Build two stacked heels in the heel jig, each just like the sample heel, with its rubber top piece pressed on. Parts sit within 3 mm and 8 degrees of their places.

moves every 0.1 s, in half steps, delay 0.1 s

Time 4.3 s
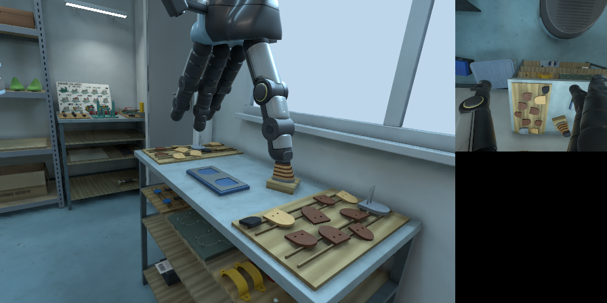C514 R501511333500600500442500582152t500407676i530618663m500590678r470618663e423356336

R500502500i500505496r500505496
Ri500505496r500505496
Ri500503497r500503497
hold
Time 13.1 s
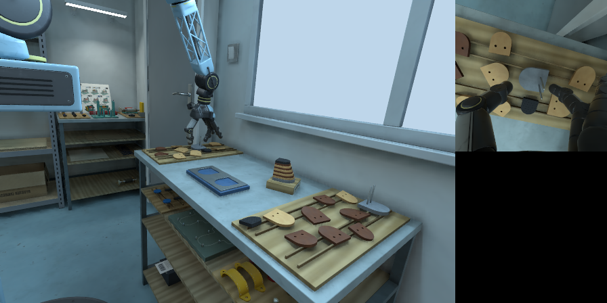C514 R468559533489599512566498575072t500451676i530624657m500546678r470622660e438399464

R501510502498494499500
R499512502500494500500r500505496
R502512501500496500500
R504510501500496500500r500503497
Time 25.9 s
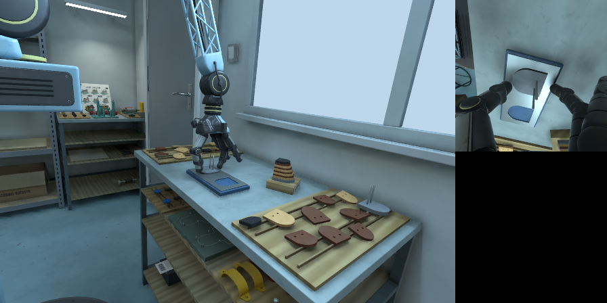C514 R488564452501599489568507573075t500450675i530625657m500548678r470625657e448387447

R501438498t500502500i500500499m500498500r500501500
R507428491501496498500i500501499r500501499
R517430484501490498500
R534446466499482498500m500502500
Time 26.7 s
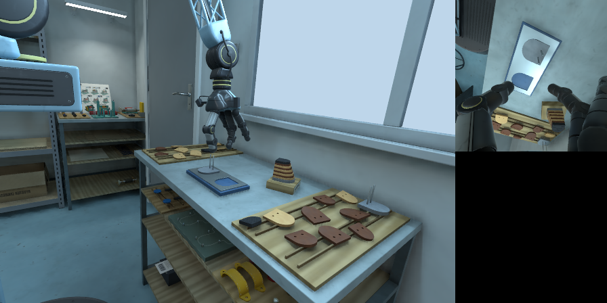C514 R499542442507599491553504585068t500453675i530625657m500545678r470624657e444371431

R568484442500466494500
R567484444500466494500
R567484444502466494500
R565484443502468492500
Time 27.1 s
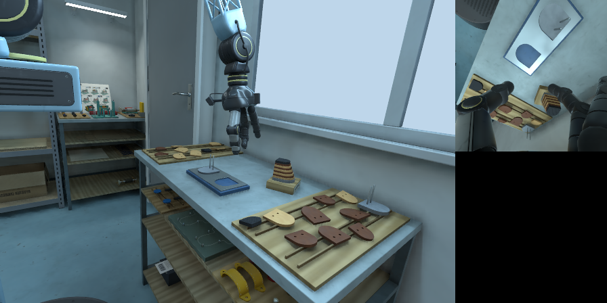C514 R514538430513599494529502596068t500453675i530625657m500545678r470624657e452368418

R562484447502470492500e528494445
R559484450502472494500e525496447
R559486450502472494500e526498445
R563490453502472494500e531502440
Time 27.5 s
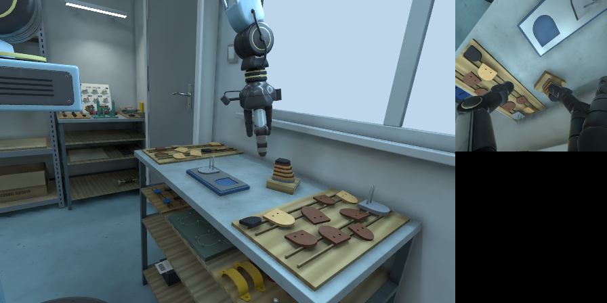C514 R528535418518598499505500600068t500453675i530625657m500545678r470624657e459367404

R566496458502474492500
R569504461503476490500
R578510466505476491500
R585514472505476491500
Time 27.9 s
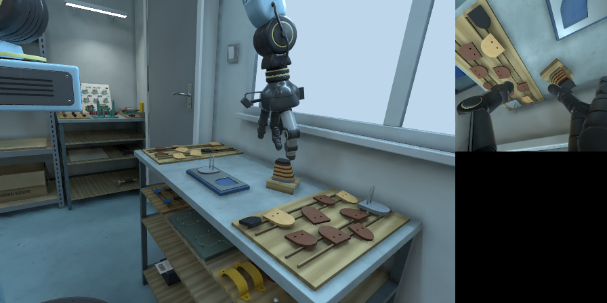C514 R542534409523597504485499599068t500453675i530625657m500545678r470624657e467368391

R590518473505478489500
R590518473505478489500
R589516471507476489500
R586516468507476489500
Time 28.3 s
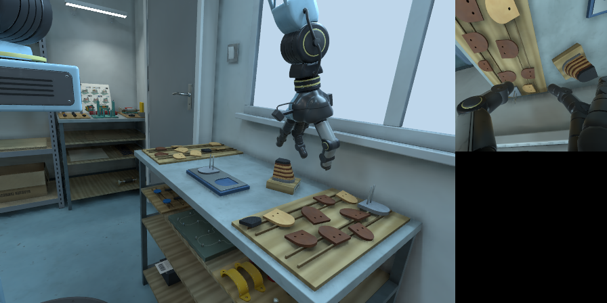C514 R562537403528595511467498594068t500453675i530625657m500545678r470624657e479376375

R584516465505476489500
R584518467505476489500
R586520468507478489500
R583526469507480489500
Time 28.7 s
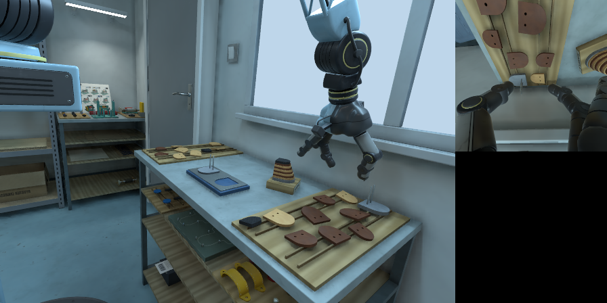C514 R581541396531593520450498587068t500453675i530625657m500545678r470624657e490388355

R573540483505484491500
R557550497504488493500
R539558509
R523552513
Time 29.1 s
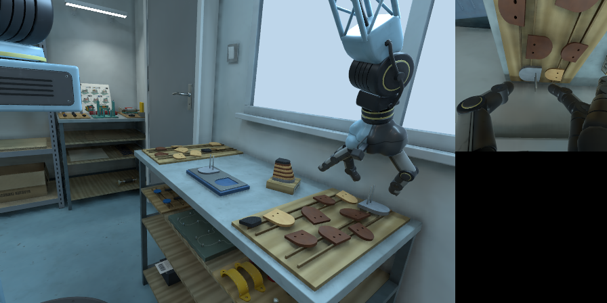C514 R597549392533590527439498579068t500453675i530625657m500545678r470624657e498405341

R512538518
R505522512
R503508505
hold
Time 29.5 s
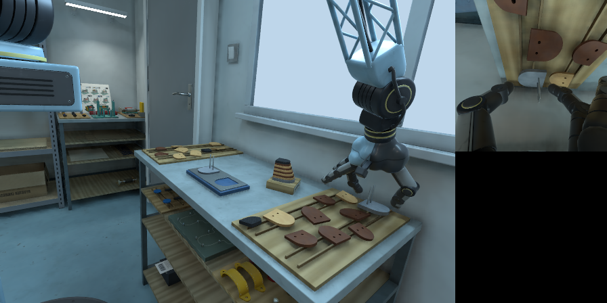C514 R601557394534590528439498579068t500453675i530625657m500545678r470624657e503413342

hold
R498500499
R500502500
R503504505
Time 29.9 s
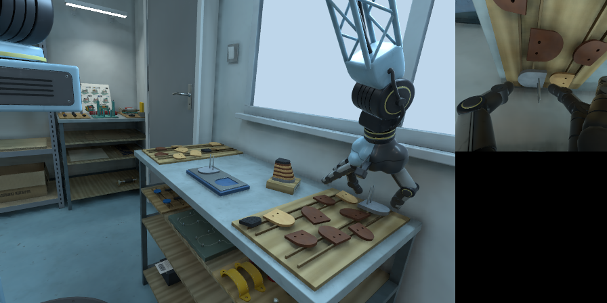C514 R601558394534590528439498579068t500453675i530625657m500545678r470624657e503413343

R506506508
R506508508
R507508506500498500500
R507508506
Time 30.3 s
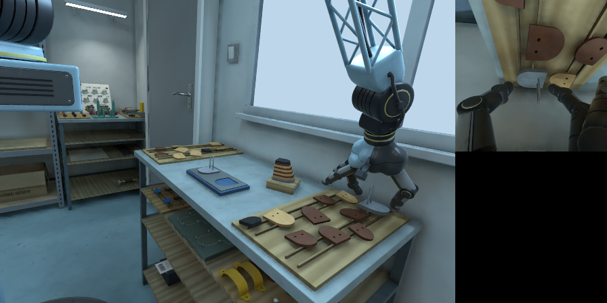C514 R602559396534590528439498579068t500453675i530625657m500545678r470624657e504415344

R507508506
R505508505
R505508505
R503508503
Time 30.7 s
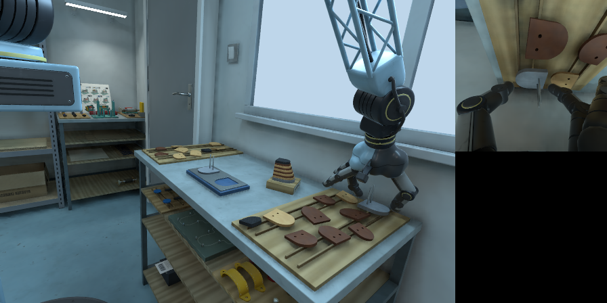C514 R604561397534590528438498579068t500453675i530625657m500545678r470624657e505417344

R503508503
R503508505
R503508505
R503510505
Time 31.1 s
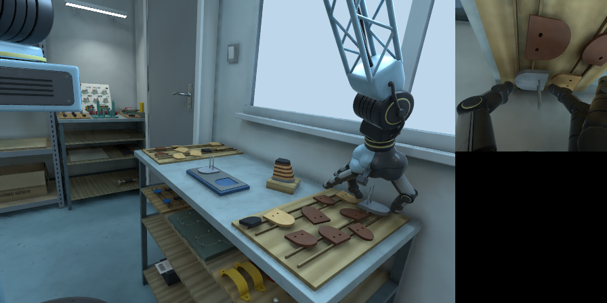C514 R604563398534590528438498579068t500453675i530625657m500545678r470624657e506419345

R501510502
R501510502
hold
hold
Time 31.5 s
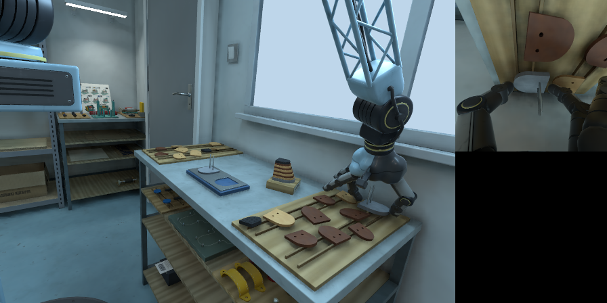C514 R605565398534590528438498579068t500453675i530625657m500545678r470624657e507421346

hold
Rt500503500m500497500
Rt500505500m500495500
hold
Rt500500501m500495500
Rt500502500i500499501m500496500
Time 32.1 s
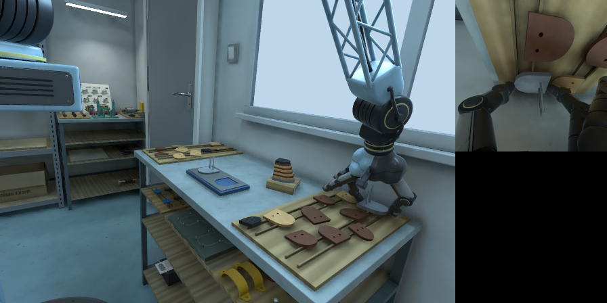C514 R605565398534590528438498579063t500456676i530625657m500542678r470624657e507421346

Rt500505500i500496504m500492499r500496504
Rt500509499i500493506m500488498r500493506
Ri500492507
Rt500510499i500490508m500487498r500492506
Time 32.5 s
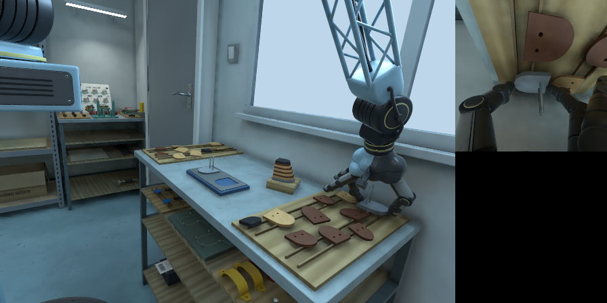C514 R605565398534590528438498579061t500456676i530621660m500541678r470622660e507421346

R498496499i500493505r500492506
R496488499t500509498i500494504r500492506
R493476496i500496503r500492505
R484462491i500495503r500492505
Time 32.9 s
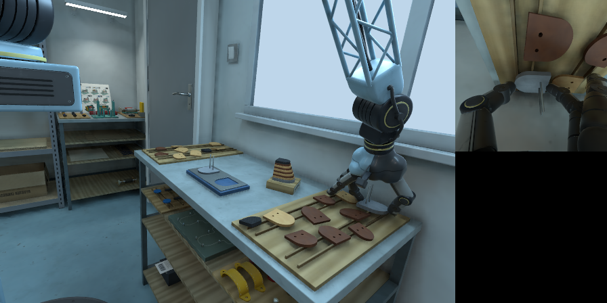C514 R604564398534590528438498579060t500457676i530610669m500541678r470612667e507420346

R473450486r500492505e474448495
R456448486i500498501r500492505e467438493
R444452486t500508499i500497501r500494503e463436485
R433458486499500502500i500496502r500497501
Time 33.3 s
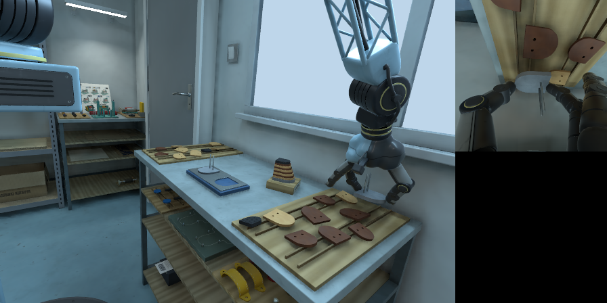C514 R598555396534590528438499579060t500457676i530605672m500541678r470602673e501409344

R430462489499502502500
R429470493499508502500i500495503r500497501
R434478498499516502500
R437486510499524502500r500496502
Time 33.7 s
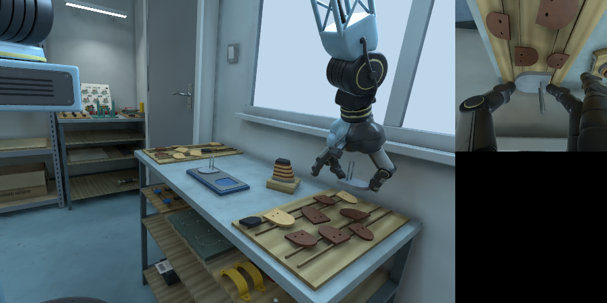C514 R583546393535590527441499581060t500457676i530601674m500541678r470599675e492395344

R441494517499530502500
R443500519499532502500
R443502519500534500500
R443502519500534500500t500509499m500490498
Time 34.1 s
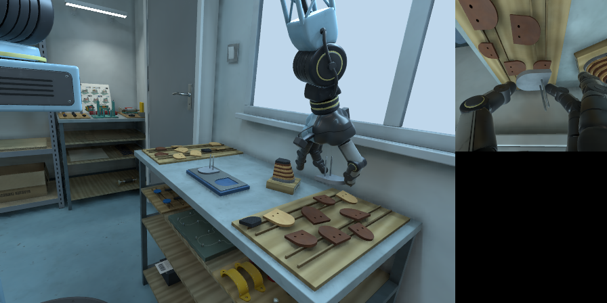C514 R570545396539590520459498591049t500461675i530598675m500533677r470595676e487384360

R441500519498534501500t500499501i500507496m500503502r500508496e469472604
R519500493500488500500t500501501i500526481m500501502r500530480e509510467
Rt500503501i500525482m500499502e520520435
hold
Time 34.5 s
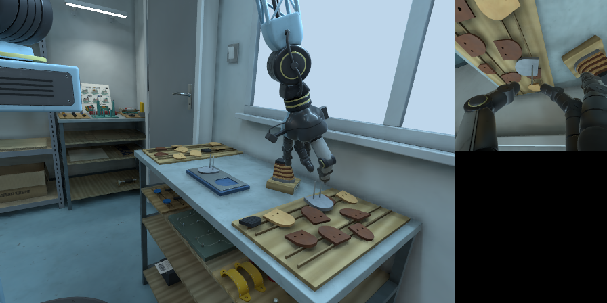C514 R562545399542590514474497597041t500465675i530606671m500530678r470604672e483380373

Rt500504500m500495500
Rt500505500m500495500
Rt500505500m500495500
Rm500495500
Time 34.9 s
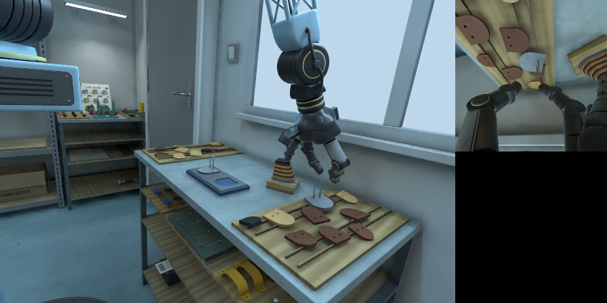C514 R566545397541590517466497594032t500470676i530624657m500525678r470624657e485382366

Rt500505500m500495500
Rt500505500m500495500
Rm500495500
Rt500504500m500495500
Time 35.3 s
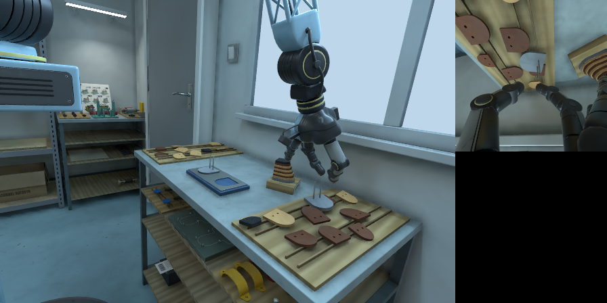C514 R566545397541590517466497594020t500475676i530624657m500519678r470624657e485382366

Rt500504500m500495500
Rt500504500m500495500
Rt500504500m500495500
Rt500504500m500495500
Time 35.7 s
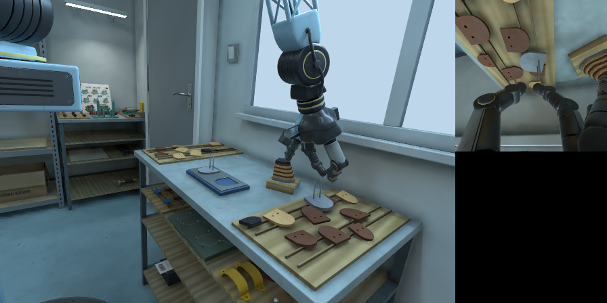C514 R566545397541590517466497594010t500480676i530624657m500513678r470624657e485382366

Rt500504500m500495500
Rt500504500
Rt500498500m500508500
R500500500499500502500t500494500m500512500
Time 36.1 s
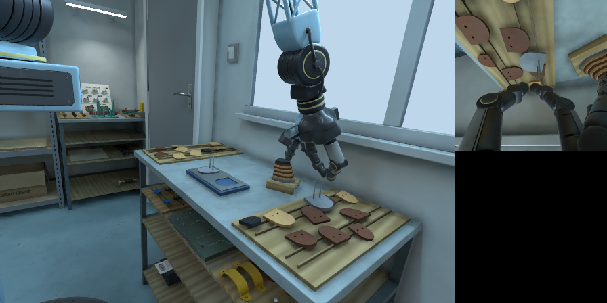C514 R566545397541590517466497594000t500484676i530624657m500508678r470624657e485382366

R500498500498500506500t500490500m500515500
R500498500495500509500t500489500m500514500
R502498501494498513500t500488500m500513500
R499500502496498515500t500488500m500512500
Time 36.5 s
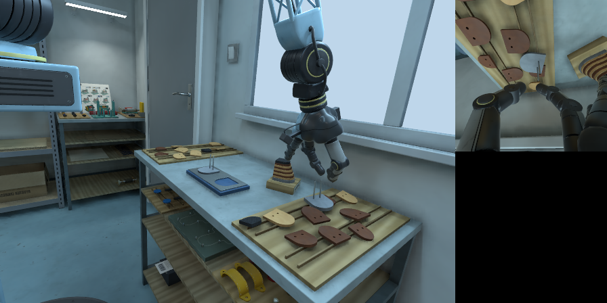C514 R566545397537591516466497594022t500476676i530624657m500522678r470624657e485382367

R501500498495498517500t500487500m500512500
R501498498495498517500t500487500m500512500
R499498502495500517500t500487500m500512500
R498498499495500517500t500490500m500509500
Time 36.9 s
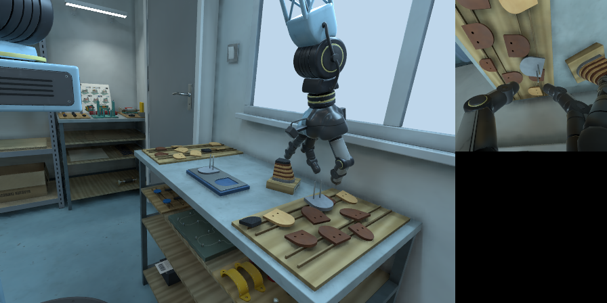C514 R566545397526596513465497594051t500462676i530624657m500536678r470624657e486383365

R498500499493498517500
R500500500493498517500
R501508502496498513500
R501522502498500508500
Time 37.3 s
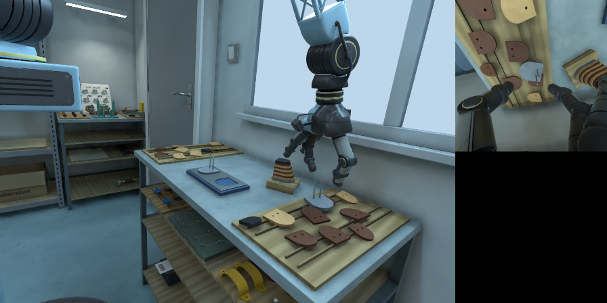C514 R565545397513599509465496593069t500453676i530624657m500545678r470624657e488386366

R501536502499500504500
R503542505
R503540503
R504536501
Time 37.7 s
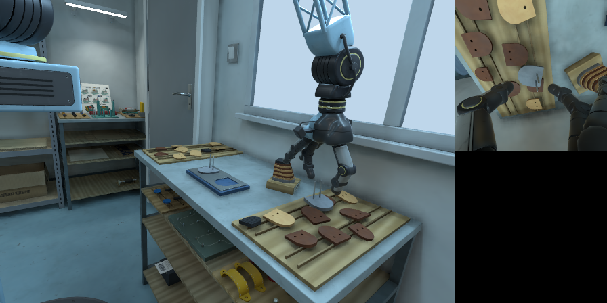C514 R566552398509599508464496593069t500453676i530624657m500545678r470624657e493391367

R504526501
R502516501
R499508502
hold
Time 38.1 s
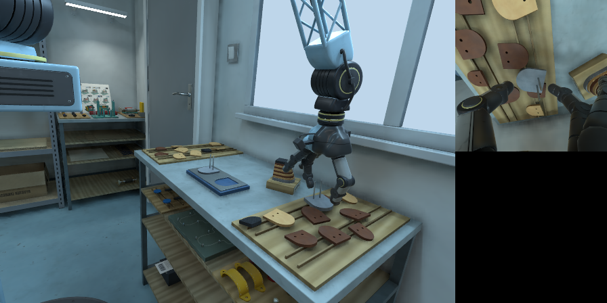C514 R567558398509599508464496593069t500453676i530624657m500545678r470624657e496396368

R500500500
hold
hold
R500502500
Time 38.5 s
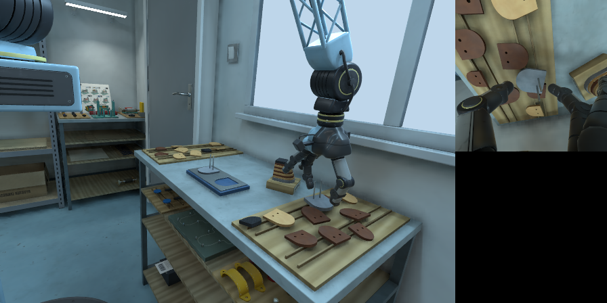C514 R566558398509599508464496593069t500453676i530624657m500545678r470624657e496396368

R500506500
R502510501
R502512501
R502512501
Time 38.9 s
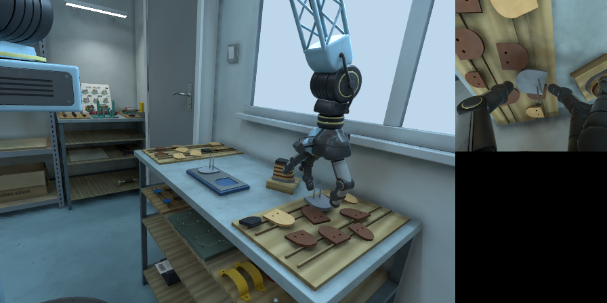C514 R567560398509599508464496593069t500453676i530624657m500545678r470624657e497397368

R502510501
R504508501
R504510501
R502512501
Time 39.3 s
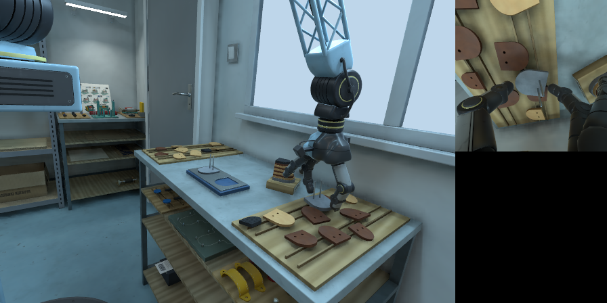C514 R568562398509599508464496593069t500453676i530624657m500545678r470624657e498399369

R500512500
R500510500
R500510500
R502508501
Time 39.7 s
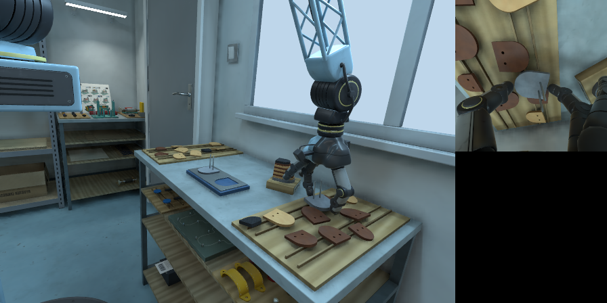C514 R568564398509599508464496593069t500453676i530624657m500545678r470624657e499401369

hold
R500500500
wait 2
Rt500504500m500496500
Rt500505500m500495500
Rt500505500m500495500
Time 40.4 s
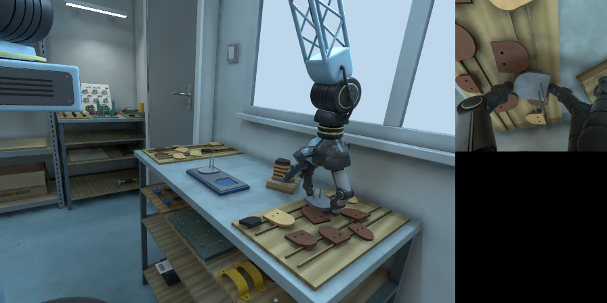C514 R568565398509599508464496593068t500453676i530624657m500545678r470624657e500402369

Rt500501500m500499500
Rt500503500i500499501m500495499r500499501
Rt500506499i500495504m500490498r500495504
Rt500508499i500493506m500487498r500493506
Ri500492506r500492506
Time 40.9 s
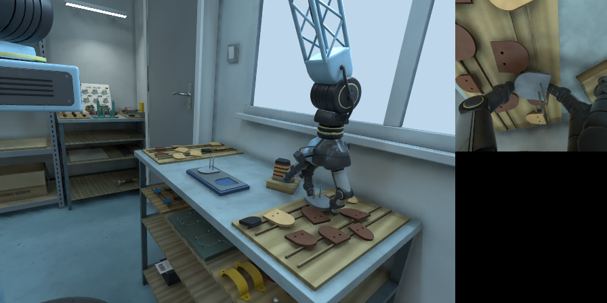C514 R568565398509599508464496593063t500456676i530623658m500542678r470623658e500402369

Rt500509499i500492506m500487498r500492506
Ri500492506r500492506
Ri500492505r500492505
Ri500492505r500492505
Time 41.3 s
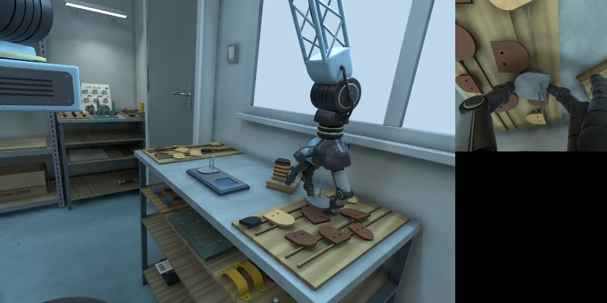C514 R568565398509599508464496593062t500456676i530613666m500541678r470614665e500402369

Ri500492505r500492505
R500494500i500492505r500492504
R498486499i500492504r500492504
R499472498i500491504r500493504
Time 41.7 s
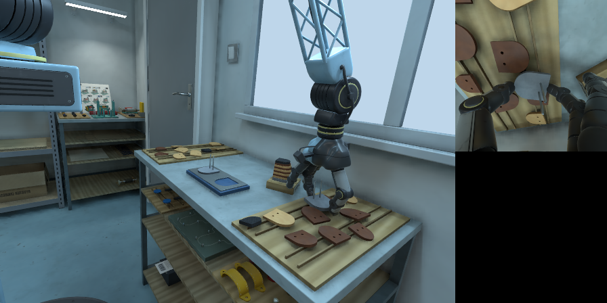C514 R568565398509599508464496593062t500456676i530604672m500541678r470604671e500401369

R499456498
R497444495499502502500i500496502r500495503
R491438493499504502500
R478446488499506502500
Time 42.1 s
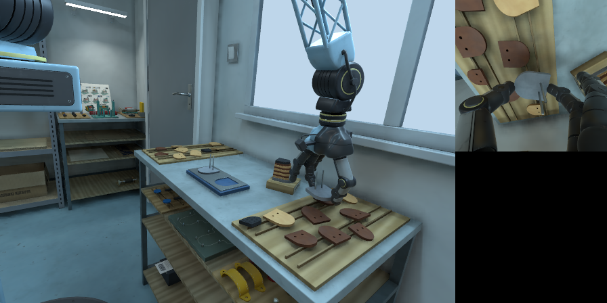C514 R568556398509599508465496594062t500456676i530595675m500541678r470597675e496395368

R460462481499512502500
R443476474499516502500
R437484474499518502500
R433490479499520502500
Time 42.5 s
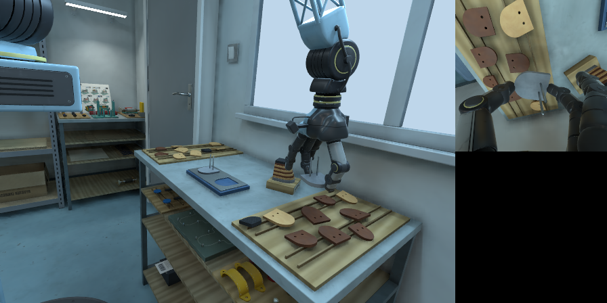C514 R559547394509599507473496596062t500456676i530595676m500541678r470595676e488385367

R434494490501524504500
R436498505501528504500
R438500516499532504500
R439504527499534504500
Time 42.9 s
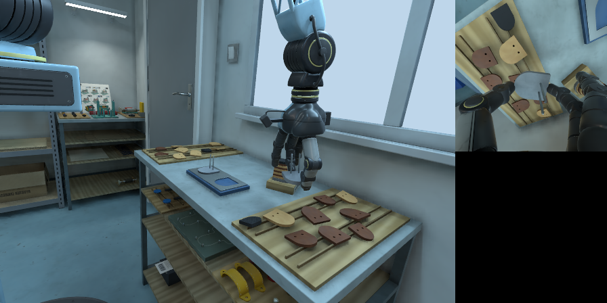C514 R545546391509599506491495599062t500456676i530595676m500541678r470595676e481378370

R441504527498534506500
R441504525498534506500
R439504527500534506500
R438502530501534504500
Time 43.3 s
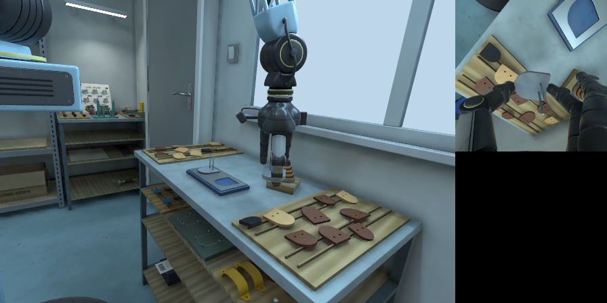C514 R532547397507600503517496598062t500456676i530595676m500541678r470595676e477374381

R438502529499534504500
R441504533499532504500
R447506541499532504500
R454510547499530504500
